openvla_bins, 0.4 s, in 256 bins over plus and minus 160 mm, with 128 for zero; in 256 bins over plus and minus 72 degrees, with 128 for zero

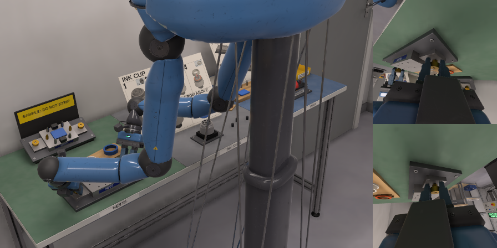R -223 154 1614, -17 98 -6, 93 14 -33, 23. L -382 229 1497, 11 42 90, -99 -1 12, 23. Base. Camera 968, -5 -87 -50

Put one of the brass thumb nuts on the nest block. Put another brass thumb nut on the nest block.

128 128 129 128 128 128 93 128 128 128 128 128 128 93 128 128 128
